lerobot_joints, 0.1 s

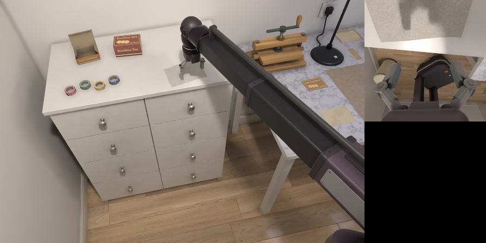R joints -64 234 234 0 -90 10, 468 849 1016, -1 0 -100, 81 -59 0, 70. Torso joints 711. Camera -266 364 1794, 50 38 -78, 55 -83 -5
{"j1.pos": -63.8, "j2.pos": 233.7, "j3.pos": 233.7, "j4.pos": 0.2, "j5.pos": -90.4, "j6.pos": 9.6, "grip.pos": 100, "t1.pos": 711.3}

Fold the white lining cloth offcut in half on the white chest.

{"j1.pos": -63.7, "j2.pos": 233.6, "j3.pos": 233.6, "j4.pos": 0.3, "j5.pos": -90.4, "j6.pos": 9.6, "grip.pos": 100, "t1.pos": 701.3}
